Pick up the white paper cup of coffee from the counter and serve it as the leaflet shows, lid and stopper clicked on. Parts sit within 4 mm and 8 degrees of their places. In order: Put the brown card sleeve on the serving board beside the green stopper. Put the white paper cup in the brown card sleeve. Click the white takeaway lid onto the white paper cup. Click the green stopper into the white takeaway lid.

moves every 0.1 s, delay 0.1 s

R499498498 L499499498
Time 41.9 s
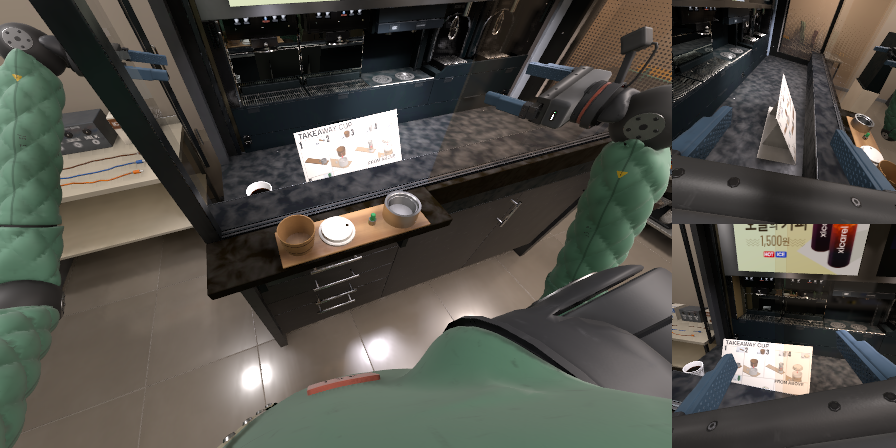C550 R585548382447507584581475553110e632659289 L400552415588525541542499409110e349615293

B500501499
B500505495
L499498498 B500511490
B500517485
B501522481
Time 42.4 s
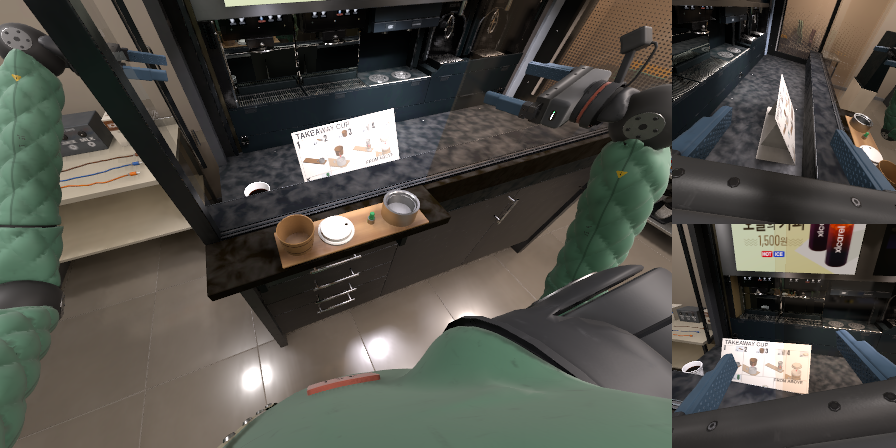C550 R585549382447507584581475553110e632659290 L399552415588525541542499409110e348615292

B501528476
B501532471
B501537467
B502543462
B502546458
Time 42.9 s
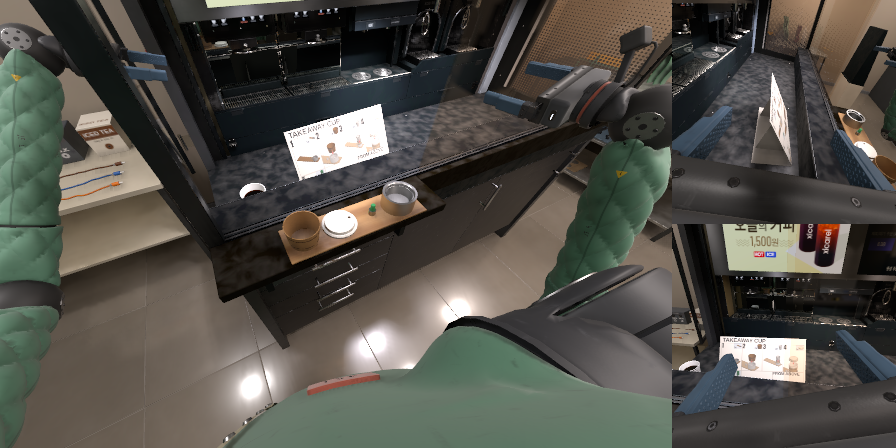C550 R585548382447507584581475553110e633659291 L399552415588525541542499409110e350615291

B503552453
B503554453
B503560447
B503562445
B504565442
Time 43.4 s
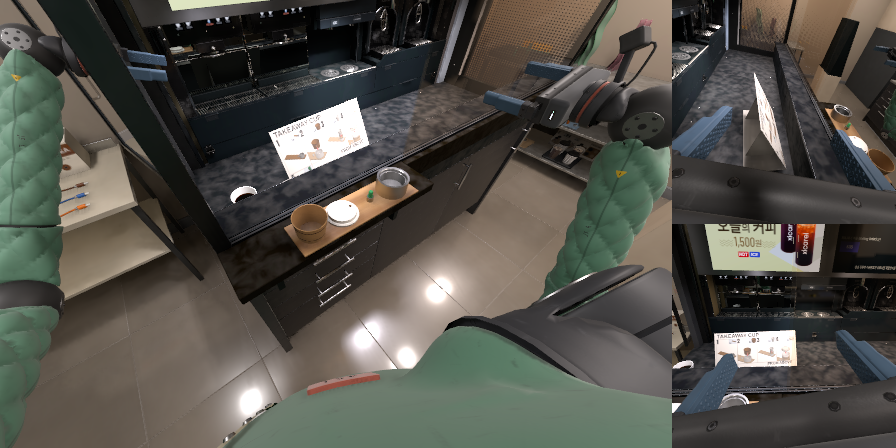C550 R585548382447507584581475553110e633659293 L399552415588525541542499409110e350615290

B504566441
B505569438
R500499499 B505570437
B505571436
B504571437
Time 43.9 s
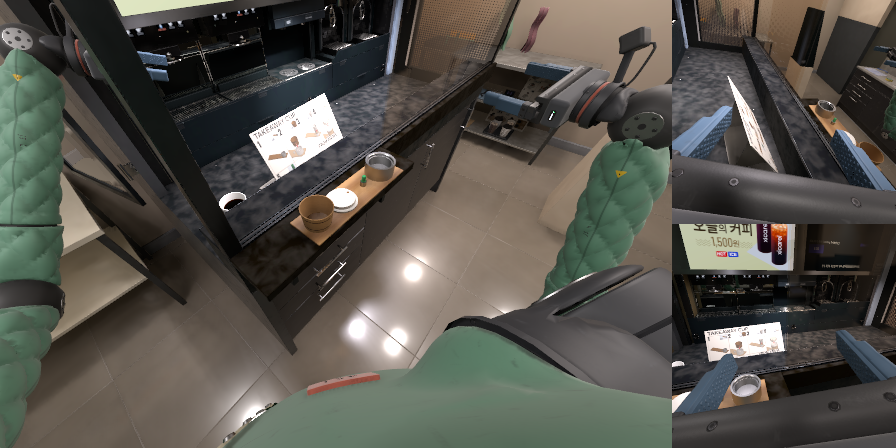C550 R585549383447507584581475553110e634659294 L399552416588525541542499409110e350615291

B504571438
B505572436
B505569438
B505570437
B504568440
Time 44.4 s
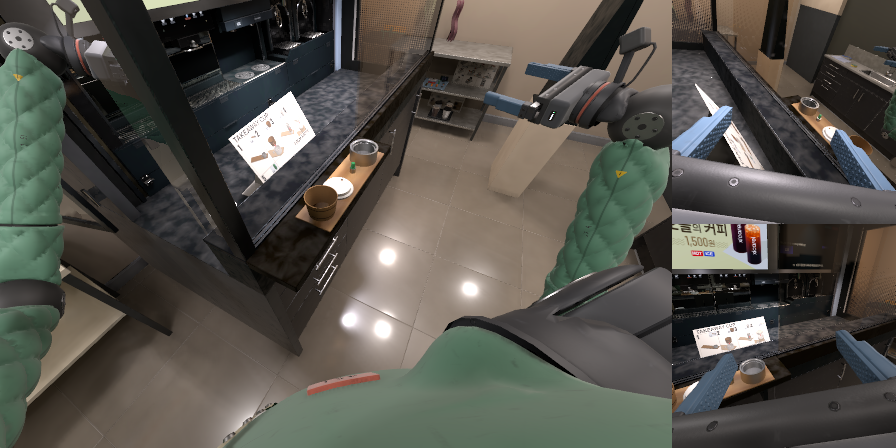C550 R585548383447507584581475553110e632659290 L400552416588525541542499409110e349615294

B504566441
B504561445
B504559447
B503557449
B502553453
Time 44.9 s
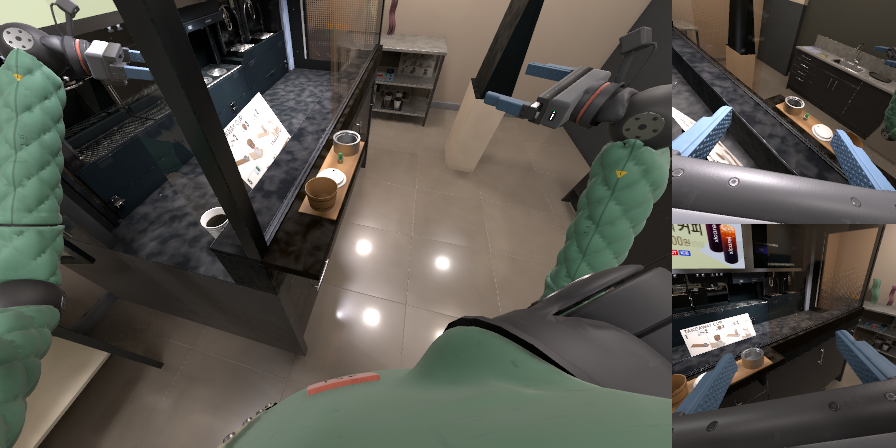C550 R585548383447507584581475553110e634659293 L400552416588525541542499409110e351615292

B502549457
B502544461
B502539465
B502535468
B501530473
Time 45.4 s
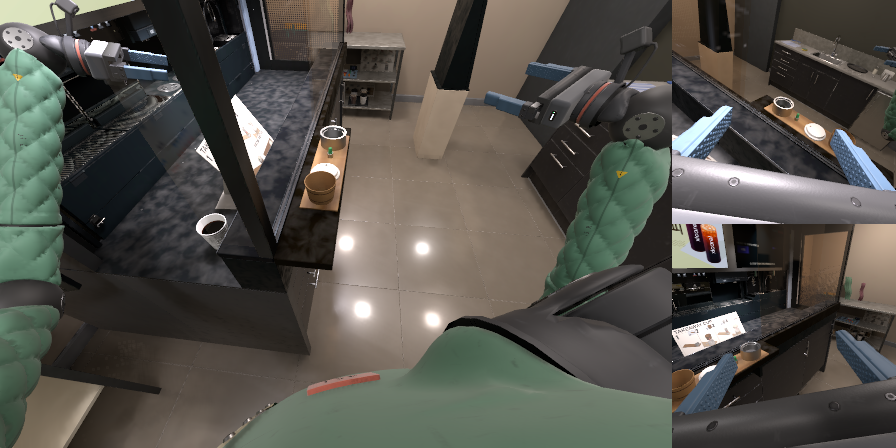C550 R585548383447507584581475553110e634659291 L400552416588525541542499409110e350615292

B501525478
B501519483
B500513489
B500508493
hold
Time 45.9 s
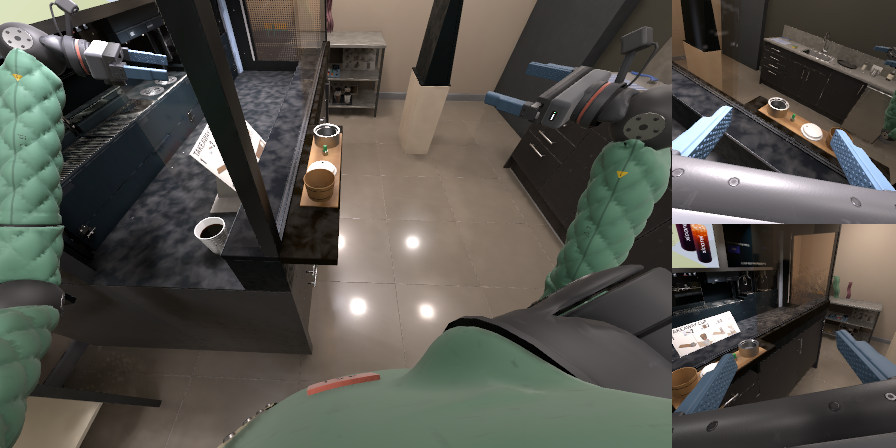C550 R586548382447507584581475553110e633659289 L400552415588525541542499409110e350615293

hold
hold
hold
hold
hold
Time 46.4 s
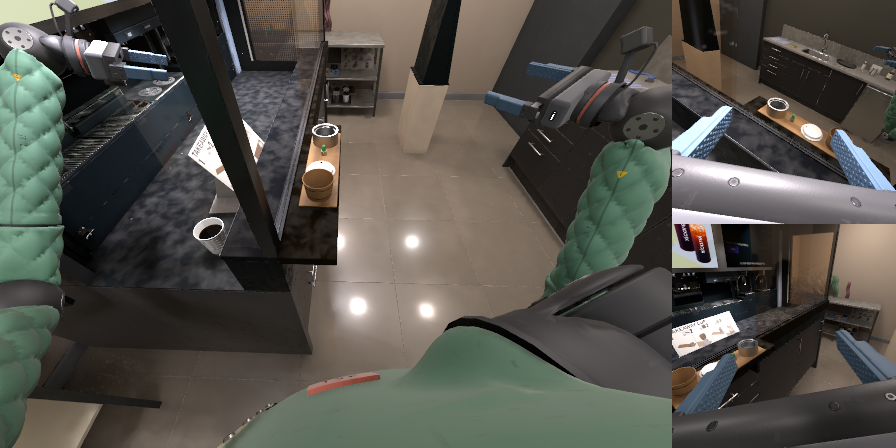C550 R585549382447507584581475553110e632659289 L400552415588525541542499409110e349615293

R491503504499497500500 L504509496498498502500
R483509511497493499500 L510521494495496504500
R474514518496489499500 L513533490491494507500
R467518522495486499500 L513541485489492509500
R462521524494484498500 L510547480490490510500
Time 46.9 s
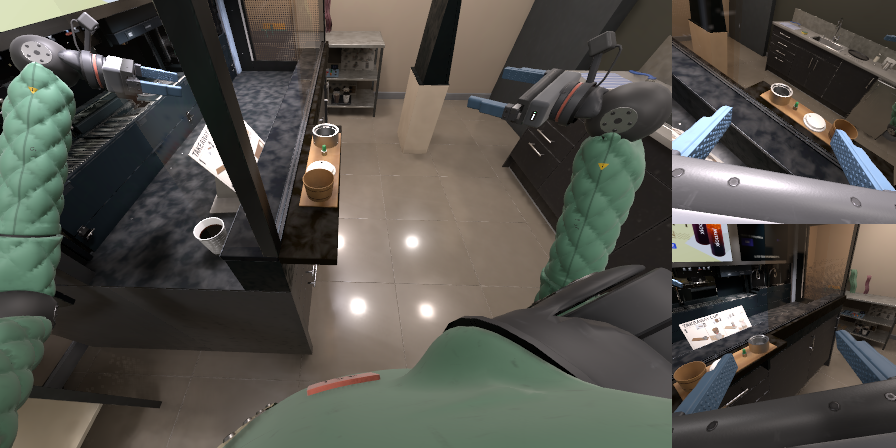C550 R577553389437511577574477564110e633658291 L404563413582536544549494413110e347617289

R461520524494483498500 L505547476491489511500e487511471
R459520520494483498500 L500548471491488512500
R457520515494484497500 L497547469491488511500
R454519507495488492500 L495545467492488511500
R452518501496493487500e511476527 L494545466492488512500
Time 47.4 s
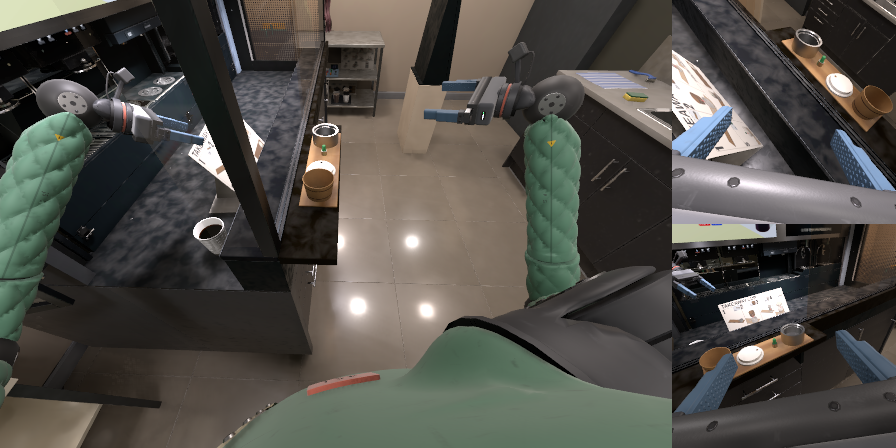C550 R556565400419522554551483584110e635653301 L406589399563558552568492427110e337621270

R451518494496495485500e513473529 L493544465492488512500
R453518488496495485500e511473529 L493542464492489510500
R454519484495496488500 L492539463497487506500
R455519482493497491500 L491534462503486501500e496517449
R454521479491498493500 L491534458505486499500
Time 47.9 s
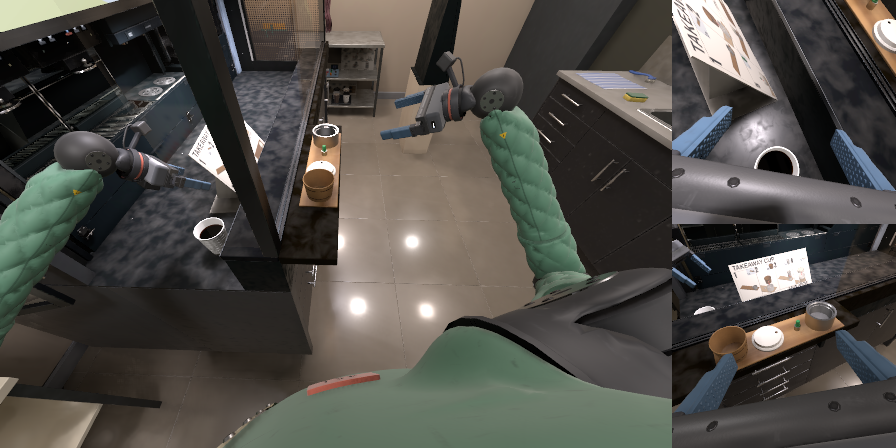C550 R531576397422546543538480590110e640641313 L402612381539572557584498446110e330623250

R455522477490498495500 L491532458506486498500
R457523476490498496500e479503522 L491529460506486499500
R459523476491498496500e475507521 L493526464505487499500
R462522479491499496500e474508520 L495519473504491499500
R465520481491499497500e473508519 L496514482502494499500
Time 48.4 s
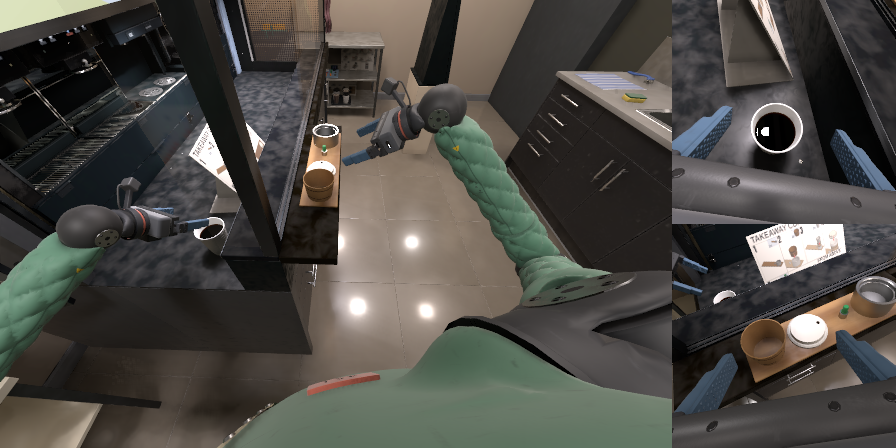C550 R508589386426559532534492594110e634639326 L398628362525565572595500468110e329630218

R474514485493499498500e478507514 L498506491
R483509489496499498500 L500501496500499500500
R493504494498499499500 L501498499
hold
hold
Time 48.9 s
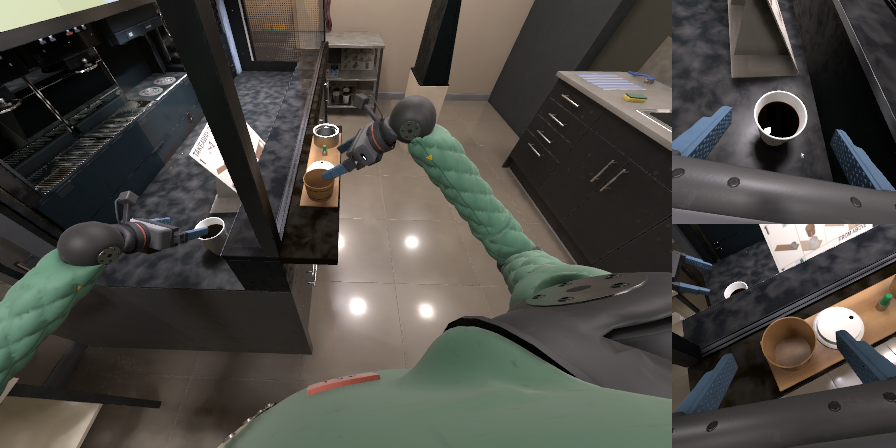C550 R497595381427564525533500594110e626642331 L397631358522564574596500471110e330631210

hold
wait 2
R501498499 L501498499
hold
R501498498
hold
